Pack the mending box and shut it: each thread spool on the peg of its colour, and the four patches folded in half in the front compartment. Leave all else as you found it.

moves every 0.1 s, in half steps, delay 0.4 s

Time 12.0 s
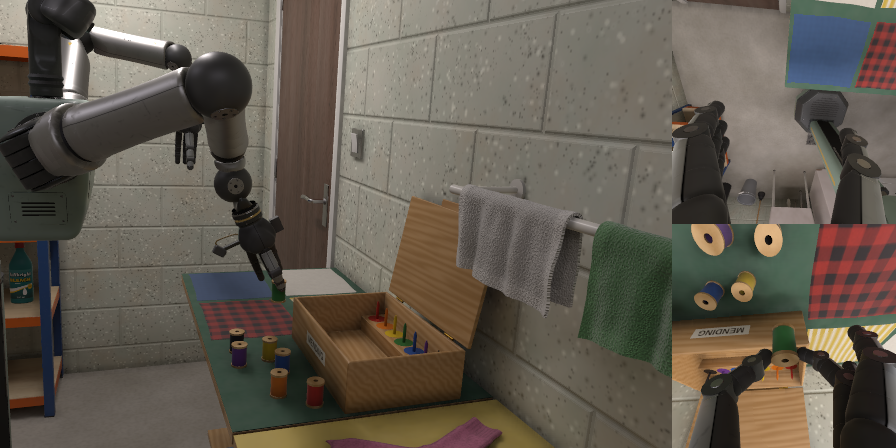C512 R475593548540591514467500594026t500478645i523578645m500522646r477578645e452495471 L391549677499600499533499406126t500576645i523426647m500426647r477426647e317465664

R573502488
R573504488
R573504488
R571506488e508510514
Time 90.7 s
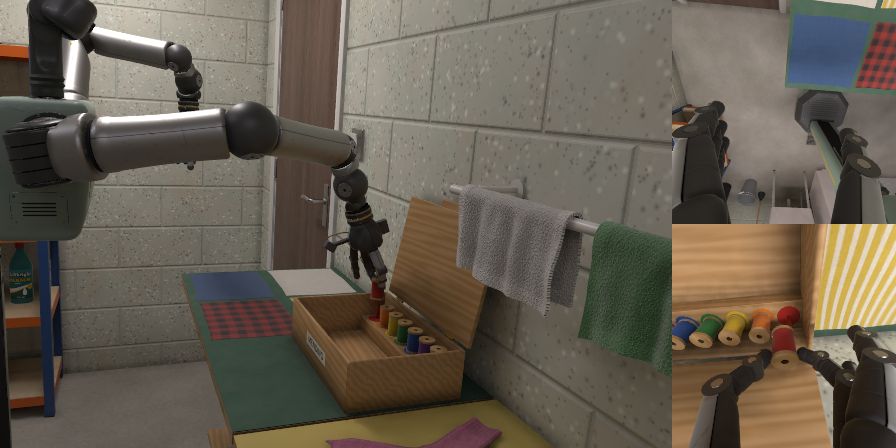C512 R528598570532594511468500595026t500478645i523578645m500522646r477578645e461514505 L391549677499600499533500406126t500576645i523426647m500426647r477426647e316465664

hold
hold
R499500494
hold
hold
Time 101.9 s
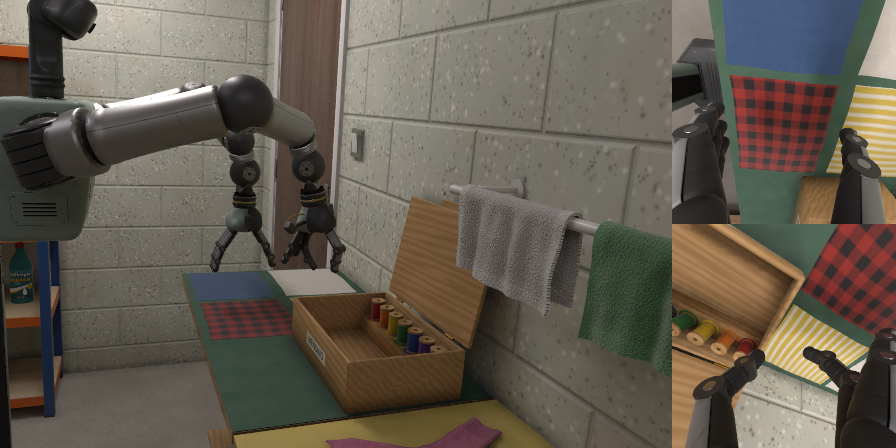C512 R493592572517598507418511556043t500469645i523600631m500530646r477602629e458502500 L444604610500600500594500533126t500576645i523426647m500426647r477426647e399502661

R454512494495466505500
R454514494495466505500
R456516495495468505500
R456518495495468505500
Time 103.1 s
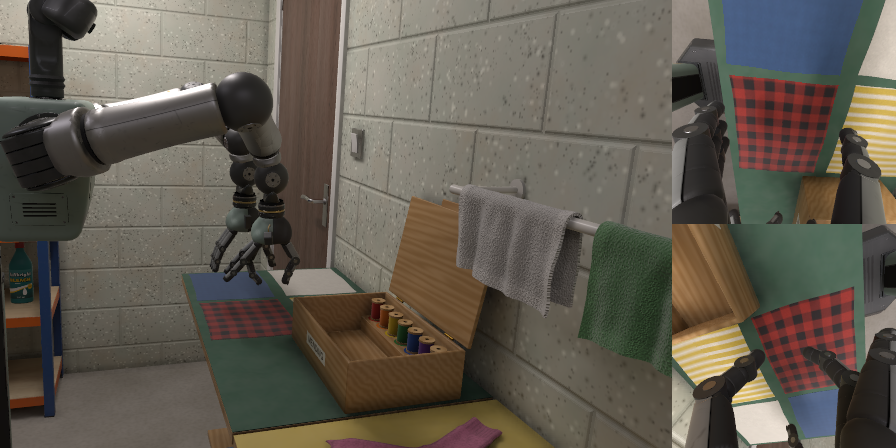C512 R465601570502600502401503483044t500469645i523600631m500530646r477602629e458501500 L444604610500600500594500533126t500576645i523426647m500426647r477426647e399502661

hold
R496500499500498500500
R498498500
hold
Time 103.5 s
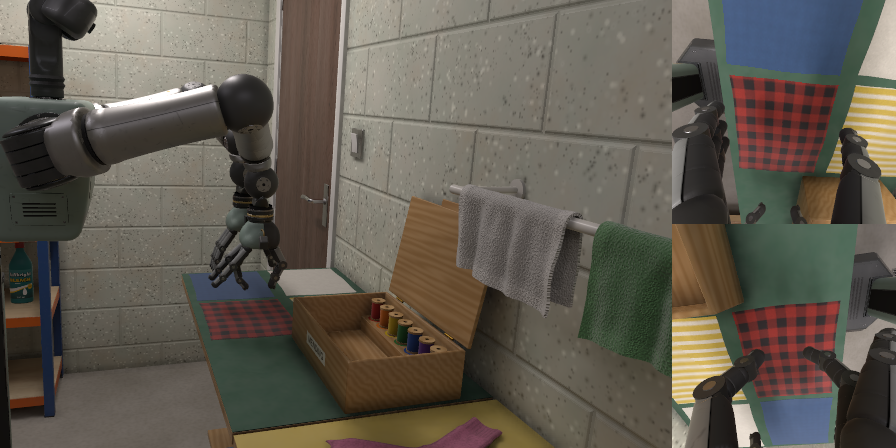C512 R459604569500600500405500468044t500469645i523600631m500530646r477602629e458502501 L444604610500600500594500533126t500576645i523426647m500426647r477426647e399502661

hold
hold
R498498500
R498498502
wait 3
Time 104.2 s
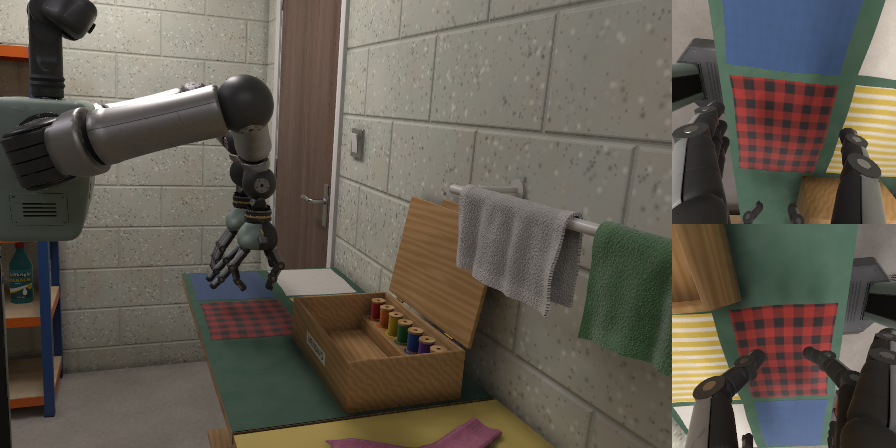C512 R458604569500600500406500467044t500469645i523600631m500530646r477602629e458502502 L444604610500600500594500533126t500576645i523426647m500426647r477426647e399502661

Rt500498501i500502498m500502501r500499502
Rt500487503i500496503m500513503r500492506
Rt500475504i500489508m500524503r500482513
Rt500464500i500482511m500536500r500475515
Rt500468497i500485508m500532497r500482509
Ri500491504
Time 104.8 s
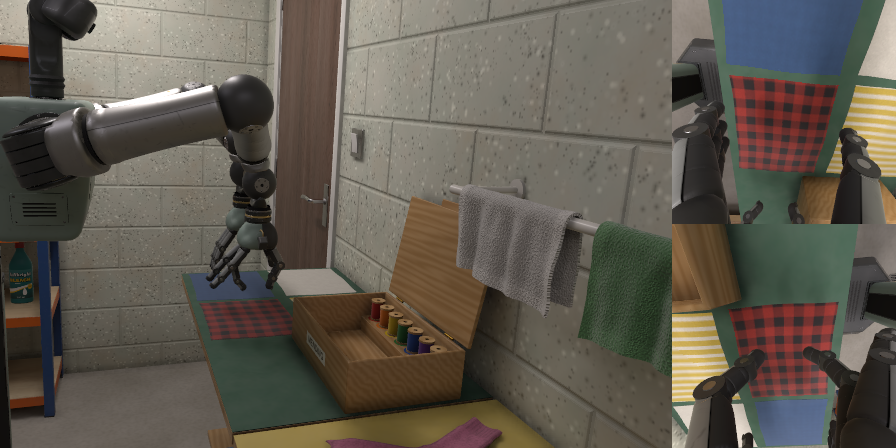C512 R458604570500600500406500467046t500467646i523599632m500531647r477603629e458502502 L444604610500600500594500533126t500576645i523426647m500426647r477426647e399502661

Rt500489498i500493503r500496501
Rt500493498
hold
Rt500501499i500495500m500498500r500497500 Lt500497500i500503500m500503500r500503500
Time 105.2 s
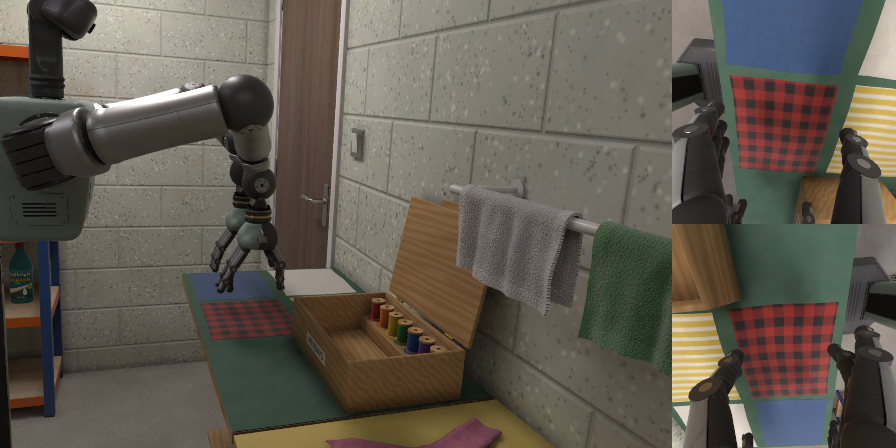C512 R458604570500600500406500467117t500433647i523580645m500568648r477576646e458502502 L444604610500600500594500533126t500576645i523426647m500426647r477426647e399502661

R498500498t500505499i500493500m500494500r500494500e499498504 L498500500t500494500i500506500m500506500r500506500
R498504498t500508500i500491500m500491500r500491500e499498506 L498504500t500491500i500509500m500509500r500509500
R498508500t500510500i500491500m500490500r500490500 L498508500t500490500i500510500m500510500r500510500
R498510500t500510500i500490500m500490500r500490500 L496510499t500490500i500510500m500510500r500510500
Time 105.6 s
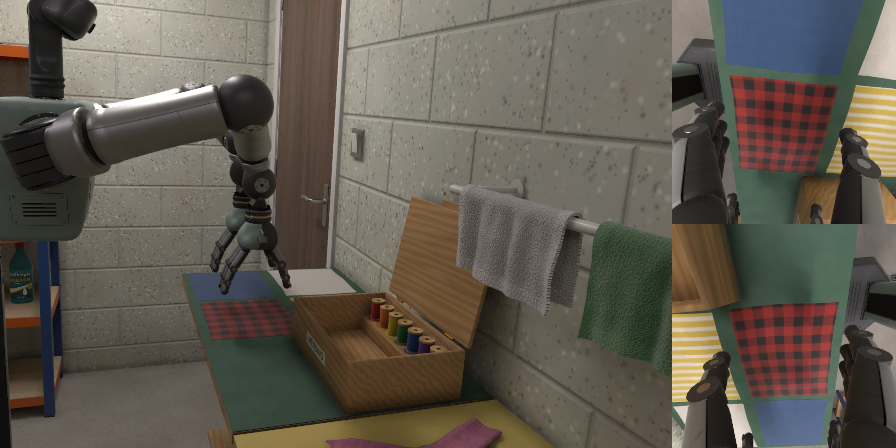C512 R458604570500600500406500467126t500426645i523575647m500573647r477574646e458502502 L444604610500600500594500533126t500576645i523426647m500426647r477426647e399502661

R498512500t500508500i500490500m500490500r500490500 L496514499t500492500i500510500m500510500r500510500
R496516499t500506500i500490500m500489500r500489500 L498516500t500494500i500511500m500511500r500511500
R496518499t500506500i500490500m500489500r500489500 L498516500t500494500i500511500m500511500r500511500
R498518500t500506500i500490500m500489500r500489500 L498518500t500493500i500511500m500511500r500511500
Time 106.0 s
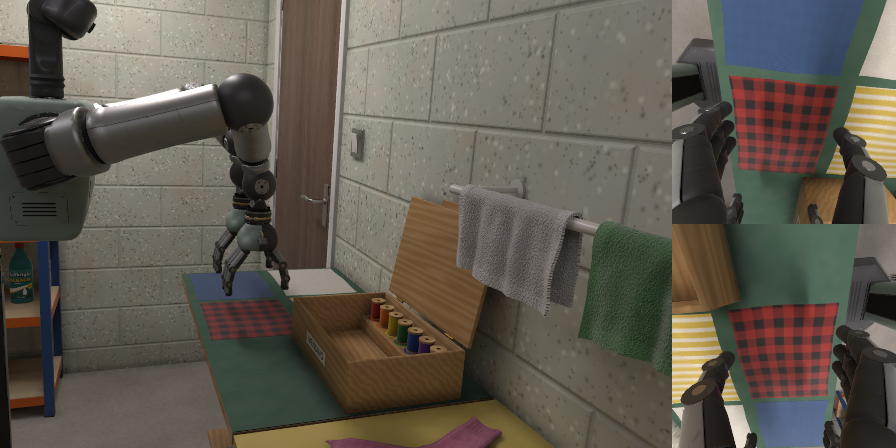C512 R458606570500600500406500467109t500435645i523563647m500562647r477563647e458502503 L444606610500600500594500533110t500565645i523438647m500438647r477438647e399503661

R498518500t500507500i500490500m500489500r500489500 L498518500t500492500i500511500m500511500r500511500
R498520498t500508500i500489500m500489500r500488500 L498520500t500492499i500511500m500511500r500511500
R498518498t500509500i500489500m500489500r500488500 L498518500t500491499i500512500m500512500r500512500
R498518500t500510500i500489500m500489500r500489500 L498518500t500490500i500511500m500511500r500511500
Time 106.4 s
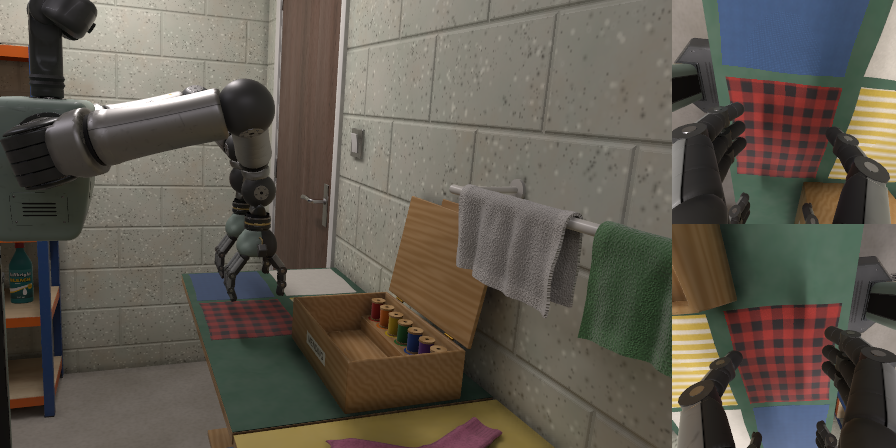C512 R458609570500600500406500467089t500443646i523551647m500549647r477550647e459505503 L444609610500600500594500533090t500558646i523450647m500450647r477450647e400505661

R496518501t500510500i500495500m500495500r500495500 L496518497500500500500t500490500i500505500m500505500r500505500
R496520499t500510500i500495500m500496500r500496500 L496518497t500490500i500504500m500504500r500504500
R498518500t500509499i500496499 L498518500t500490500
R498518500t500510499 L498518500t500497500i500501500m500501500r500501500
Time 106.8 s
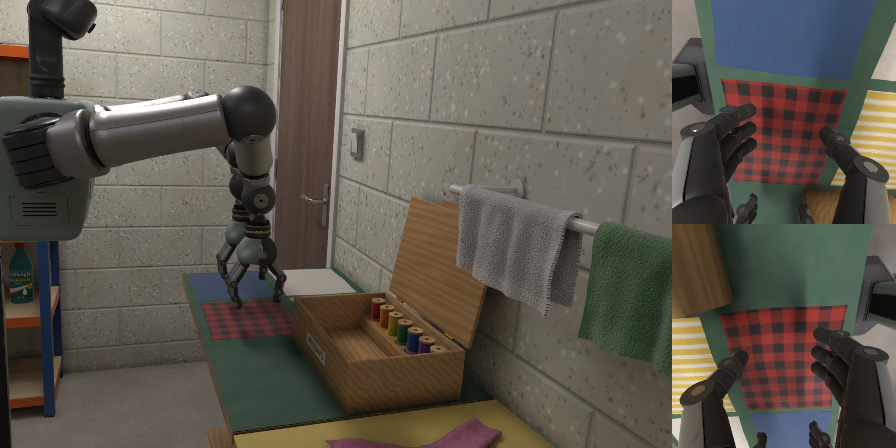C512 R458614570500600500406500467068t500451646i523538647m500536647r477536647e459507504 L444614610500600500594500533068t500549645i523464647m500464647r477464647e401508661

R498520500t500502499i500497499m500497499r500497499 L498520500t500493499i500505499m500505499r500505499
R498518498t500501500i500500501m500499500r500499500 L498518500t500498500i500501500m500501500r500501500
R498518498t500502500i500499500 L498518500t500495500
R498518500m500499500r500499500 L498518500t500494499i500502500m500502500r500502500
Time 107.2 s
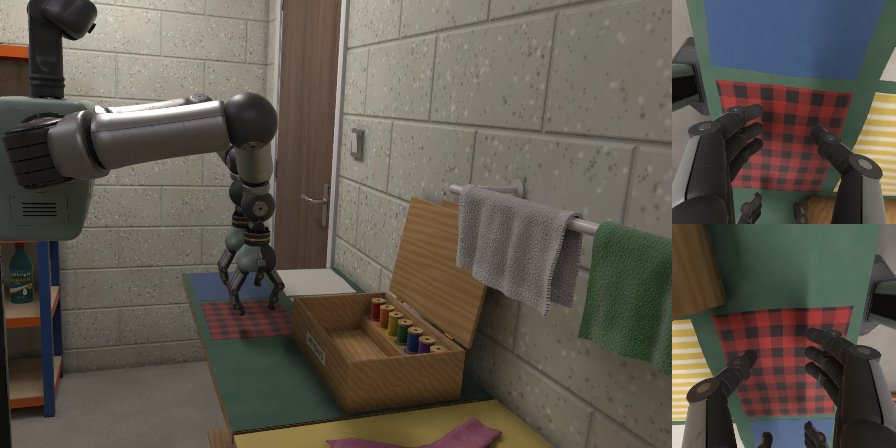C512 R458618570500600500406500466052t500462645i523532647m500531647r477531647e460510505 L443618610500600500594500533052t500538645i523469647m500469647r477469647e402511660

R496518499t500501500m500501500r500501500 L498518500t500497500i500499500m500499500r500499500
R498516500t500503500 L498516500t500499500
R498512500m500501500r500501500 L496512499
R498510500t500502500 L496510499e505500493
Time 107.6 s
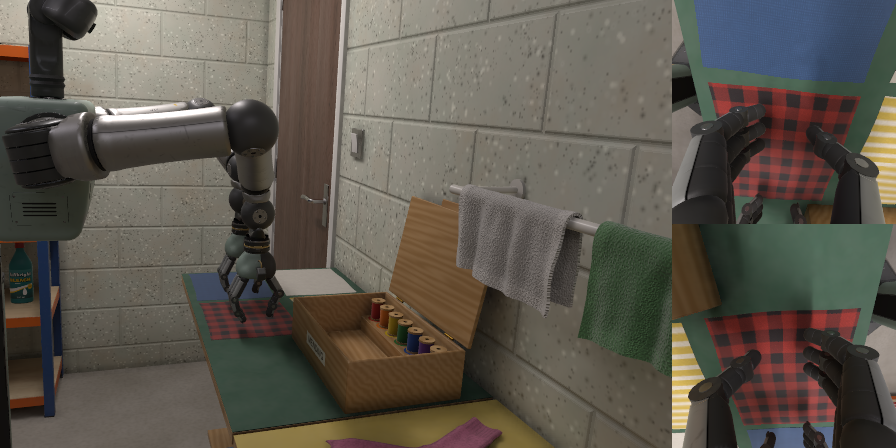C512 R458623570500600500406500466048t500465645i523531647m500530647r477530647e460513506 L443623610500600500594500533047t500534645i523470647m500470647r477470647e403514660

R498508498 L498506500e505502493
R498504498 L498502500e503504496
L498500500
hold
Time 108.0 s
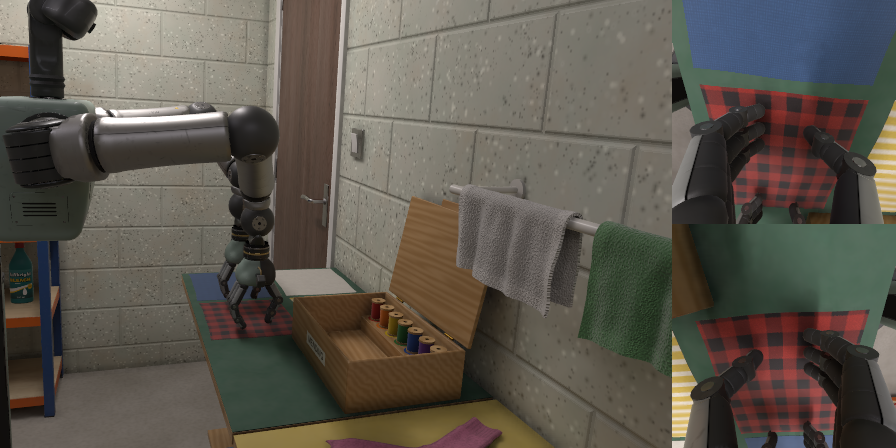C512 R457626570500600500406500467046t500467645i523530646m500531647r477531647e461515507 L443626610500600500594500533045t500532645i523470647m500470647r477470647e404515660

hold
hold
hold
R498502500 L498502500
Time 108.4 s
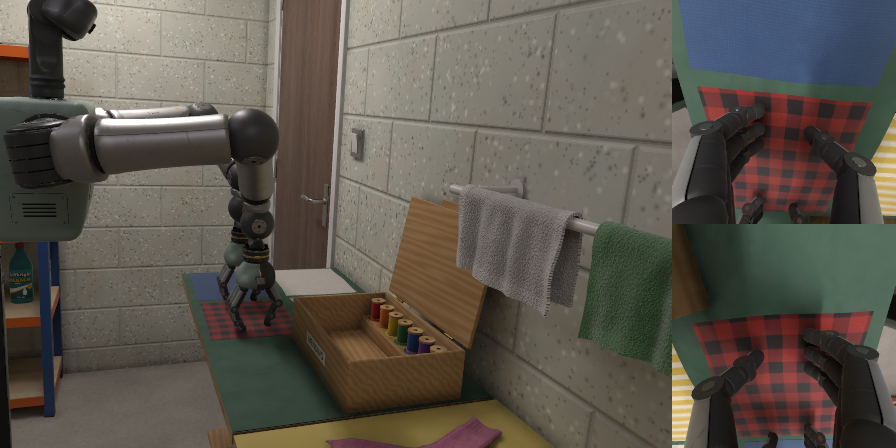C512 R457627570500600500406500466046t500467645i523530646m500531647r477531647e461516507 L443627610500600500594500533045t500532645i523470647m500470647r477470647e404515660

L498504500
R498504500 L498504500
R498504498 L498504498
R498504498 L498504498
R498502500 L498504500
R498502500 L498502500
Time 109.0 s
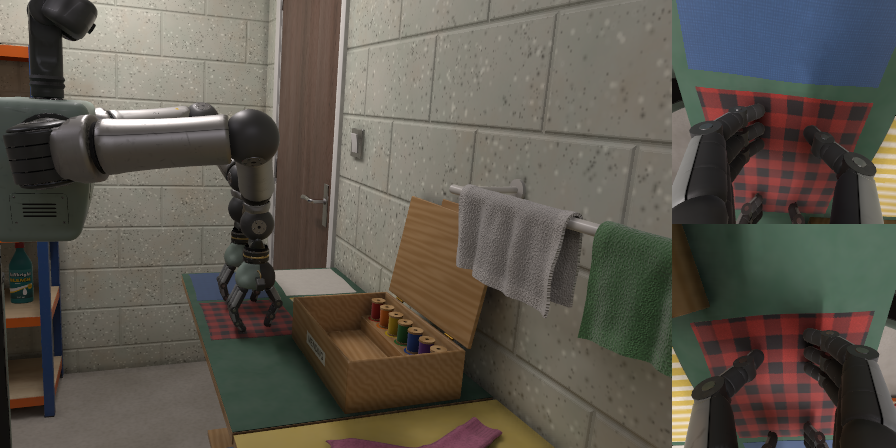C512 R457628570500600500406500467046t500467645i523530646m500531647r477531647e461517507 L443628610500600500594500533045t500532645i523470647m500470647r477470647e404516660

R498504500 L498502500
R498504500 L498504500
L498504500
Ri500501500 L500504500
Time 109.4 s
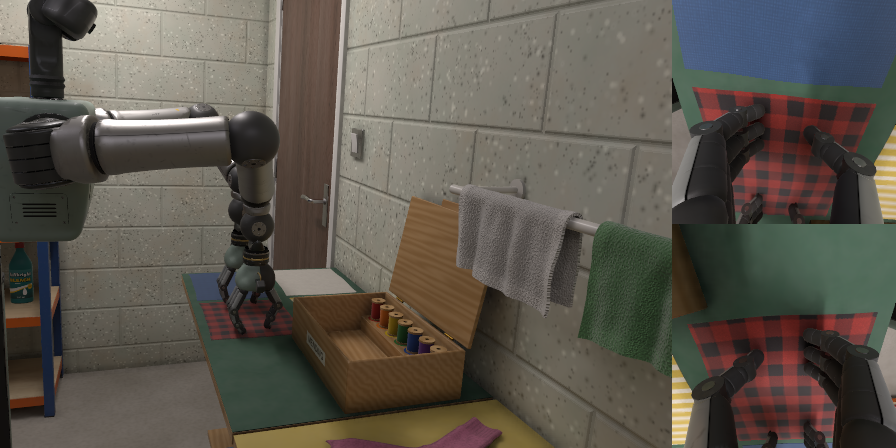C512 R457629570500600500406500466046t500467645i523530646m500531647r477531647e461517507 L443629610500600500594500533045t500532645i523470647m500470647r477470647e404517659

hold
Rt500501500i500501501
L498504500
Rm500499500
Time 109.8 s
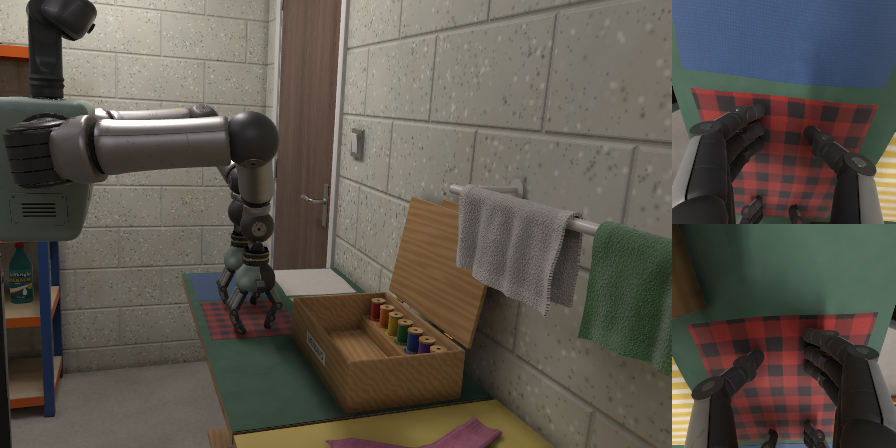C512 R457629570500600500406500466046t500467645i523530646m500531647r477531647e461517507 L443630610500600500594500533045t500532645i523469647m500469647r477469647e404517659

hold
Rt500503500i500498500m500498500r500498500 Lt500498500i500502500m500502500r500503500
Rt500505500i500495500m500495500r500495500 Lt500495500i500505500m500505500r500505500
hold
Rt500506500i500495500m500495500r500495500 L500502500t500495500i500505500m500505500r500505500
R500502500t500506500i500495500m500495500r500495500 Lt500495500i500505500m500505500r500505500
Rt500506500m500495500r500495500 Lt500495500i500505500m500505500r500505500
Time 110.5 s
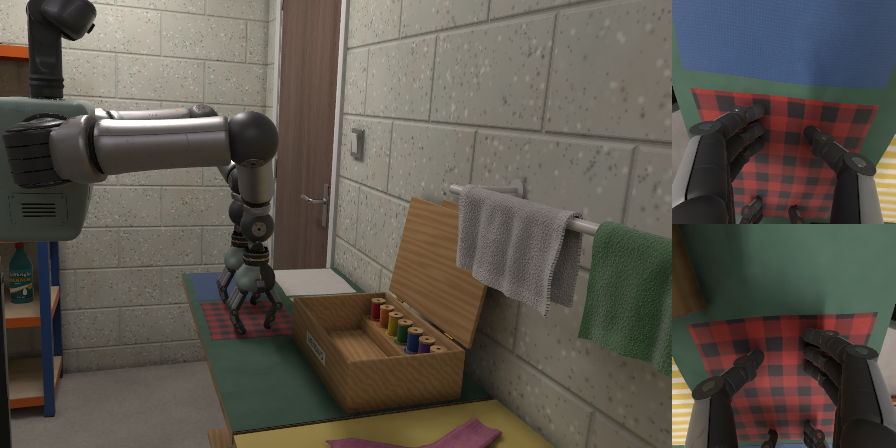C512 R457629570500600500406500466044t500468645i523530647m500530647r477529647e461517507 L443630610499600500594501533043t500531645i523470647m500470647r477470647e404517659

Rt500506500i500494500m500495500r500495500 Lt500495500m500505500r500506500
R498504500t500506499i500499499m500495500r500495500 Lt500495500i500506500m500505500
Rt500507499m500495500r500495500 Lt500495500i500501499m500505500r500502499
Rm500495500r500495500 Lt500495500m500505500
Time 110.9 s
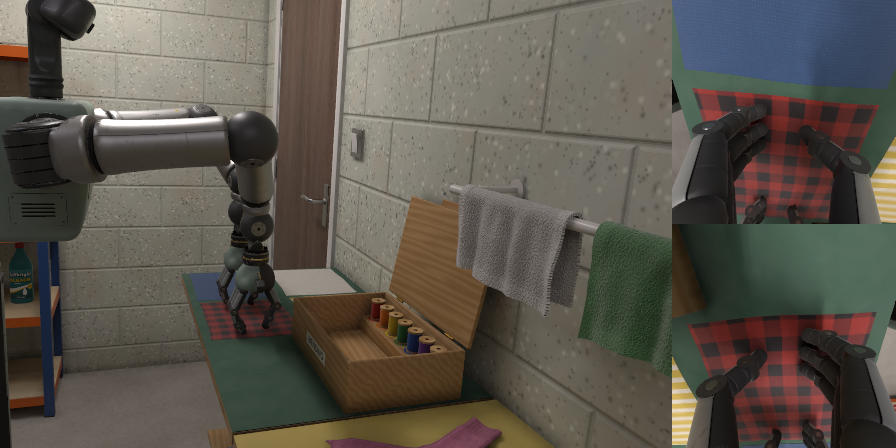C512 R457629570500600500406500466034t500472645i523529647m500524647r477523647e461517507 L443630610499600500594501533033t500525645i523472647m500475647r477472647e404517659

R498502498500500500500t500501500m500495500r500495500 Lt500495500i500498500m500505500
Rm500495500r500495500 Lt500495500m500506500r500501500
R498504500i500501501m500494500r500495500 Lt500495500m500501499
Rm500494500r500495500 L500502500t500495500
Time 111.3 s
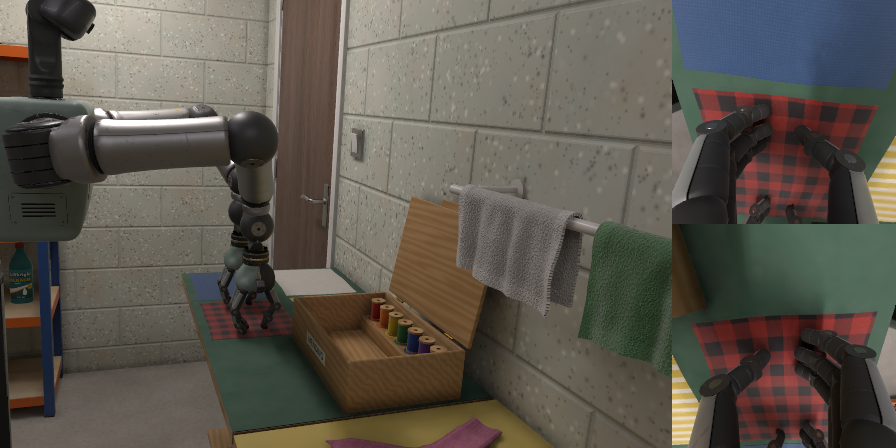C512 R458629570500600500406500467026t500476645i523528646m500519647r477518647e461517507 L443630610499600500594501533023t500520645i523474646m500480647r477472647e404517659

Rm500499499r500495500 Lt500495500
Rm500499499r500495500 Lt500495500
R500502500r500495500 Lt500495500
Rm500499500r500495500 L498504500t500494500m500499501
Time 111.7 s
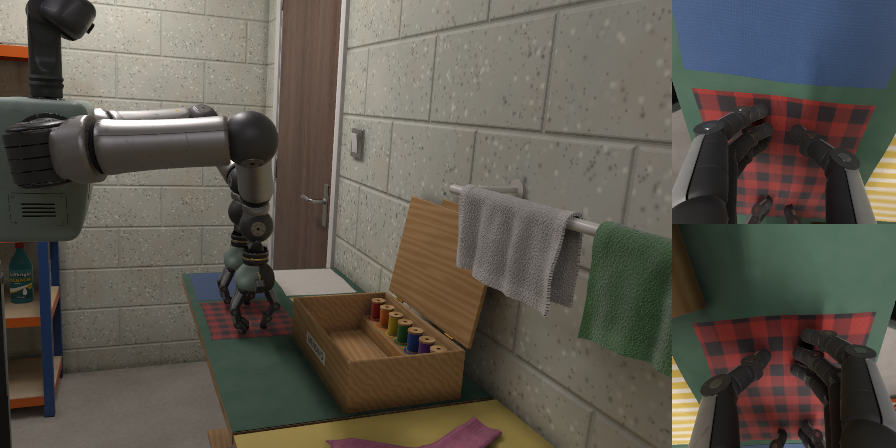C512 R457629570500600500406500467024t500476645i523528647m500517647r477512647e461517507 L443630610500600500594500533018t500515645i523473647m500480647r477473647e404517659

Rr500495500 Lt500498499r500501500
Rr500494500 Lt500492496i500506499m500504499r500505499
R498504498t500502500i500499500r500499500 L494504497t500486493i500509498m500508498r500509498
Rt500508498i500496499m500496499r500496498 Lt500484493i500510498m500509498r500510498
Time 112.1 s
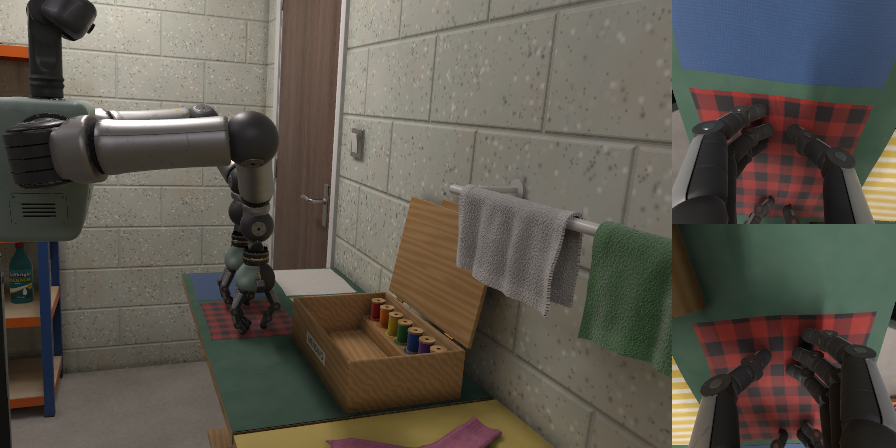C512 R457629570500600500406500467023t500476645i523529647m500517647r477507647e461517507 L444629610500600500594500533014t500512646i523471647m500480646r477473647e404517659

R500502500t500515495i500492498m500493497r500493496 Li500509498m500506498
R500500500t500517494i500490498m500491497r500491496 L500498500t500507504i500498501m500498501r500498501
Rt500513495m500493498 Lt500506505m500502501r500500502
Rt500508497i500494499m500495499r500495499 Lt500503504r500502501
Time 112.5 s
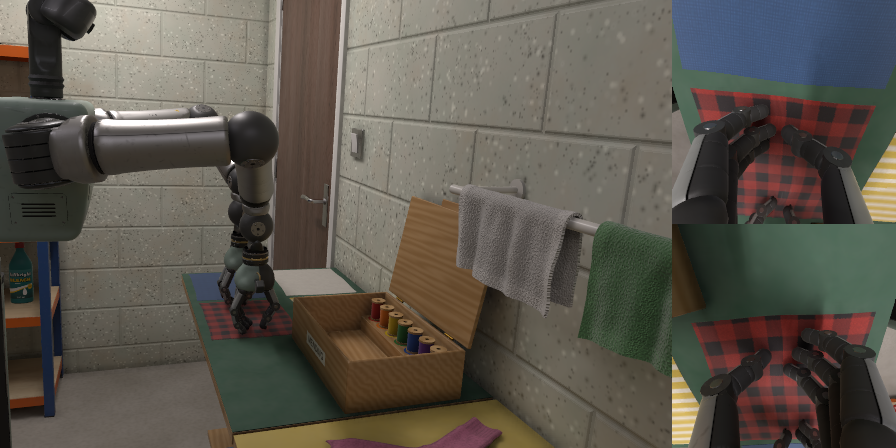C512 R457629570500600500406500466021t500477645i523528647m500516647r477504647e461517507 L443630610500600500594500533000t500501641i523476646m500486645r477480645e404517659

Rt500505498i500495499m500495499r500496499 Li500497501
Rt500504499 Lt500497501m500505500r500505500
Rt500504499m500495499r500498499 Lm500505500
Rt500501501i500500501m500497500r500504501 Lm500505500r500504500
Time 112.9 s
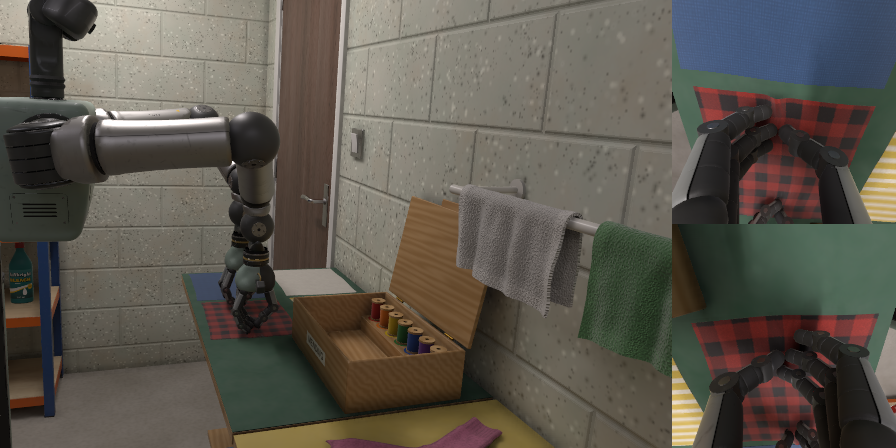C512 R457629570500600500406500467000t500493640i523519645m500508644r477496643e461517507 L443630610500600500594500533001t500504644i523476646m500485647r477482646e404517659

Rt500492505i500503502m500503502r500511504 Lm500506500r500505500
Rt500495505i500500502m500499502 Lm500506499
Rt500498503i500498501m500497501 Lm500507499r500504500
Rt500502501m500496500r500502501 Lm500507499r500505500
